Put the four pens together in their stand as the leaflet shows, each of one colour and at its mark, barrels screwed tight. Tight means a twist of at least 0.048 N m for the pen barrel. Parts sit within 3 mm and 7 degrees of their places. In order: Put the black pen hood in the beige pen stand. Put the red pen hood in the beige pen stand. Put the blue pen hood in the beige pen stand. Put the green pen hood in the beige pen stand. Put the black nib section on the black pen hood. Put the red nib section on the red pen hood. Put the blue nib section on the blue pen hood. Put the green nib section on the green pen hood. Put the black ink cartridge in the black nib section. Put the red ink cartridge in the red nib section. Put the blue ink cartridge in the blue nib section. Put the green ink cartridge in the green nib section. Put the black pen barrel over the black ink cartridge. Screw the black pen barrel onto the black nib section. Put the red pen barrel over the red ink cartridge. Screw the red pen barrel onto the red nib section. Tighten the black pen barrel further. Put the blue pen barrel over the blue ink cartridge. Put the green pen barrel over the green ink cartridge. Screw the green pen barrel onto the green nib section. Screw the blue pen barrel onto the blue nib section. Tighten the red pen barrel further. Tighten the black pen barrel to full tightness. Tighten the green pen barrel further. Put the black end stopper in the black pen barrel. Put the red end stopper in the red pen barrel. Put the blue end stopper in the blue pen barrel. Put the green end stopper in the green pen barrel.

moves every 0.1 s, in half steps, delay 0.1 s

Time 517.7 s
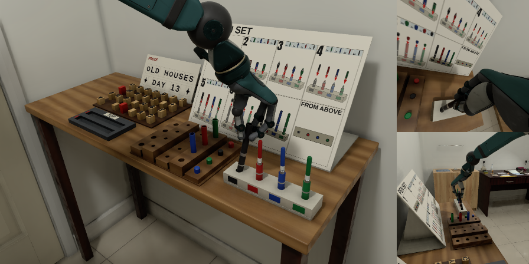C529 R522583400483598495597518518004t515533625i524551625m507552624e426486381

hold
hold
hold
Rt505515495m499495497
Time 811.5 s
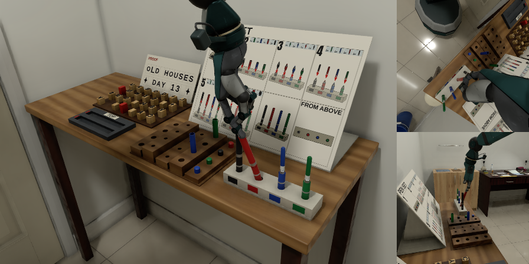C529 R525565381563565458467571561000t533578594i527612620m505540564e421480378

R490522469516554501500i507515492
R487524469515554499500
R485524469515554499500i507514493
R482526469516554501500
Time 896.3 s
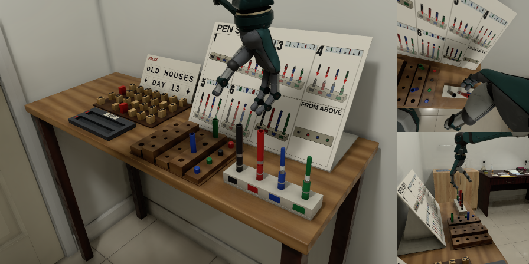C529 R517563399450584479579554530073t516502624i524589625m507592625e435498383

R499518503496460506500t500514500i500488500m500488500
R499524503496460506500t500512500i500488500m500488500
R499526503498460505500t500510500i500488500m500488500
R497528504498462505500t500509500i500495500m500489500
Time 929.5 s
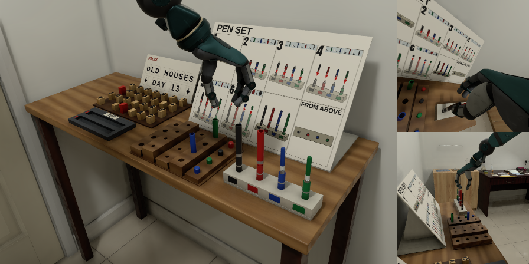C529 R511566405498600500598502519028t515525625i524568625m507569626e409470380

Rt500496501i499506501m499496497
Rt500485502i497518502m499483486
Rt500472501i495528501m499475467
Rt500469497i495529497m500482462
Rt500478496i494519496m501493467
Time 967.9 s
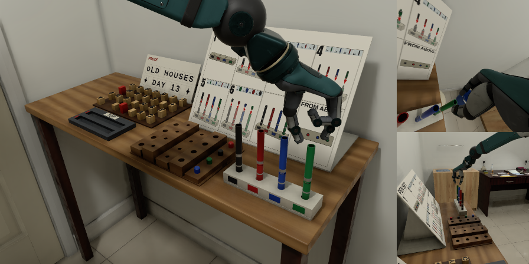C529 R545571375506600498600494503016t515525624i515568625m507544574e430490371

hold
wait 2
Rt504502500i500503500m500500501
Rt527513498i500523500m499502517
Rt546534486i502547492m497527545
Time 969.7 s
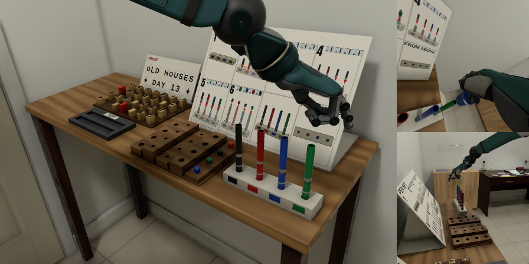C529 R545571375506600498600494503000t534581595i529612620m505539572e430490371

Rt500497501m500501494
R501498497492492502500t500497501
R504494489480476505500
R505490482464456509500
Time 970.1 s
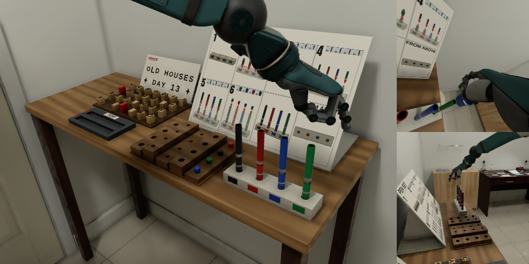C529 R546570375505600495600495508000t533578595i529610621m505540564e431490371

R506486475452438510500
R504482471444426512500
R502482472444422512500
R500482478444418512500
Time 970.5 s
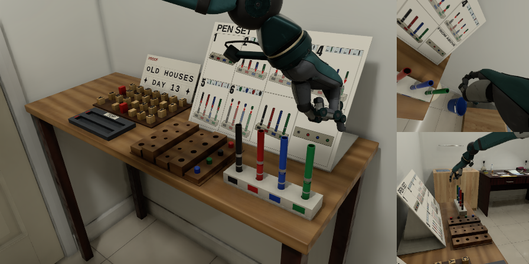C529 R547567367510591459582516554000t533578595i529610621m505540564e433494371

R498484483446416513500
R501486488446416513500
R501488493450414511500
R504488498451412513500
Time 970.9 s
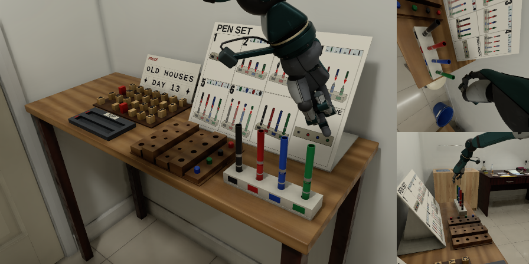C529 R548563364531575441544544579000t533578595i529610621m505540564e434496371

R506488504452410512500
R510492511454410511500
R513494518457408512500
R515494526459406511500
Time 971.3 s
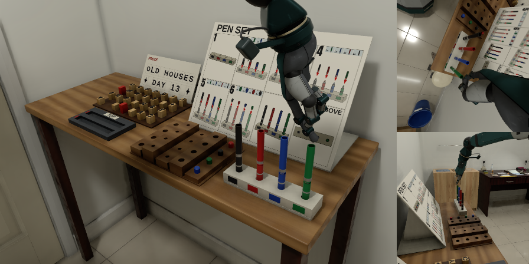C529 R550561366563559449489571569000t533578595i529610621m505540564e435497373

R517496530461406510500
R511498528467416509500
R507500523473430509500
R504500518482454504500
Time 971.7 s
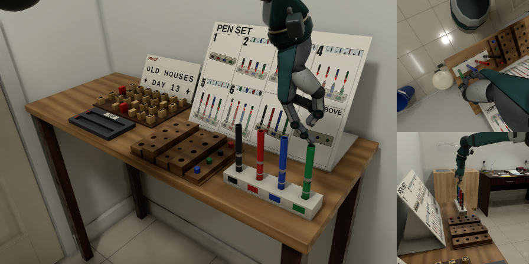C529 R554560374581555481451583529000t533578595i529610621m505540564e437501375

R502502508492478502500
R501500502
hold
hold
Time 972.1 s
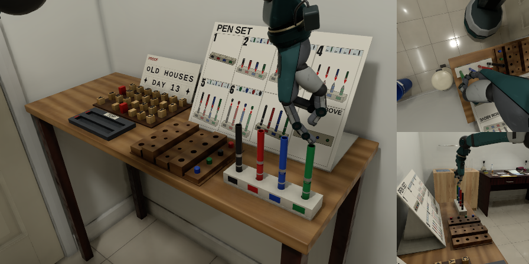C529 R554560376583555490447583516000t533578595i529610621m505540564e438503375

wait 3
R500504500
R499506503
R499508503
R501508502
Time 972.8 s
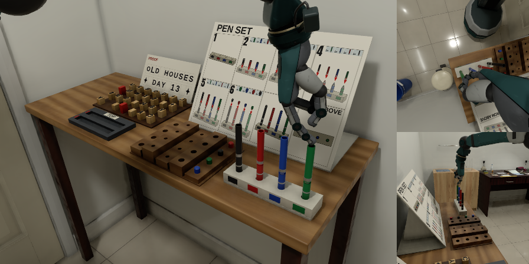C529 R554561376583555490447583516000t533578595i529610621m505540564e438503375

R500508500
R500508500
R500506500
R500506500
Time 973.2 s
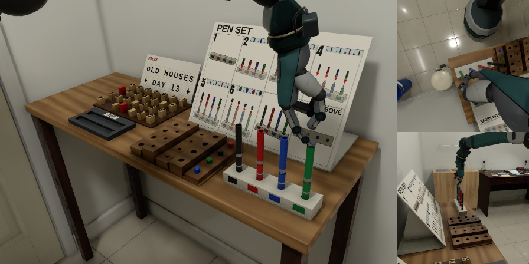C529 R554562376583555490447583516000t533578595i529609622m505540564e438503375

R500508500
R500508500
R498508501i500504499
R496510500501500502500
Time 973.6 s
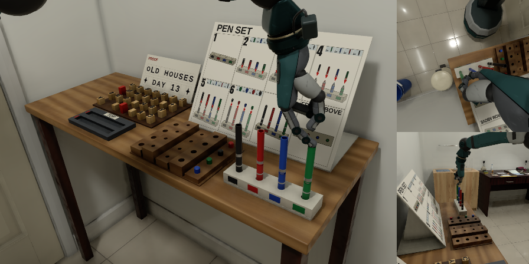C529 R554563376583555490447583516000t533578595i529606622m505540564e438503375

R492510497500500504500i500506498
R489510496499500507500i501507498
R488512497499500507500i501508497
R488512497501500506500i501508497
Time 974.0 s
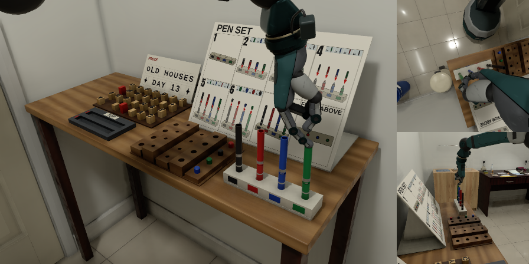C529 R552563376581558490444581516000t533578595i528605623m505540564e438503375

R488512497501500506500i501508497
R490514498501500506500i501510496
R490514498
R493512499i502511496
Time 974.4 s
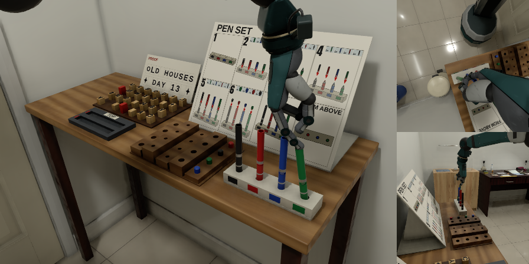C529 R549564375578562490440578516000t533578595i528606623m505540564e438502375

R496512497500500500500i502512495
Ri502512495
Ri502512495
Ri503513494
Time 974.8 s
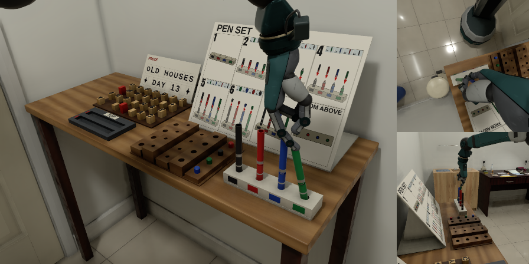C529 R548564375578562490440578516000t533578595i528607622m505540564e437501375

Ri503513494
Ri503514494
hold
hold
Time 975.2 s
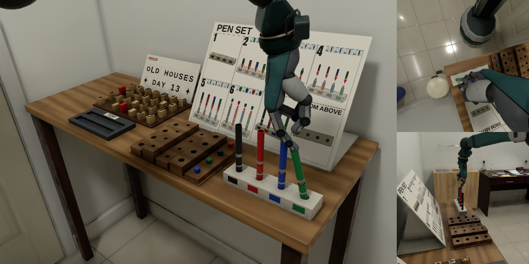C529 R548564375578562490439578516000t533578595i529609622m505540564e437501375

hold
R498514487507526496500i502513494
R495516476513552496500
R490518469518564496500i501512494
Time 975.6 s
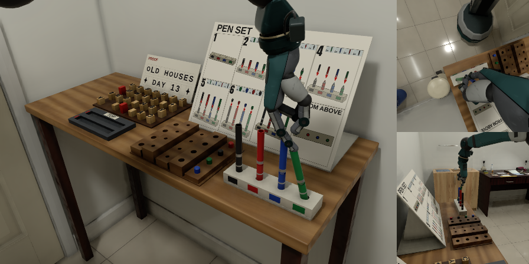C529 R547564373577562482443578525000t533578595i529609622m505540564e437500375

R489518468518566496500i502511494
R487520469519566498500
R487520469519566498500i504514493
R486520471517564498500i504514493
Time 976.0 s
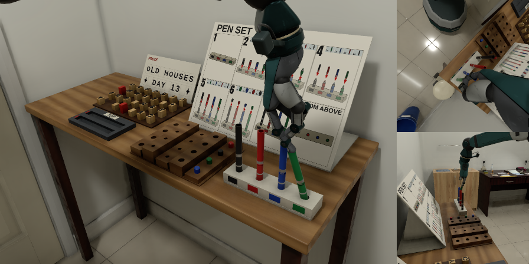C529 R544565367563565457464573558000t533578595i527609622m505540564e436499373

R486522471518564500500i505514493
R483522470518564500500
R483524470517564498500
R481524474519564498500i506511494
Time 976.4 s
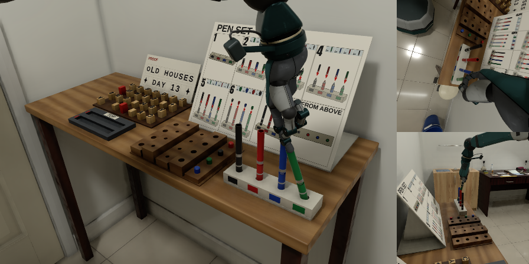C529 R540566363540571442496564577000t533578595i527612620m505540564e436498372

R479526475518564500500
R478526477518564500500i506510495
R476526478518564500500i506510495
R477526480518564500500i506509495
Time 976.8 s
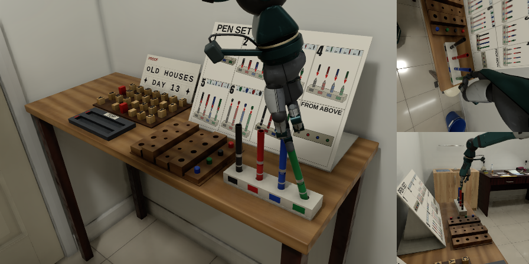C529 R534567361513579441533553578000t533578595i528615619m505540564e434496370

R476528483519564502500i506508496
R475528485519564502500i506506497
R474528488519562502500
R474528493519562502500i505503498
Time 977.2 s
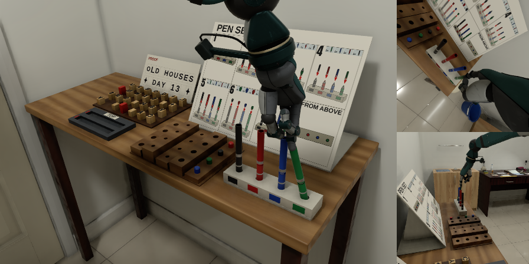C529 R528570362488588455570540559000t533578595i530617618m505540564e431491369

R476526496520564504500
R479526502521564506500i504501499
R482526504521562506500i503499501
R482524509521562506500i501498501
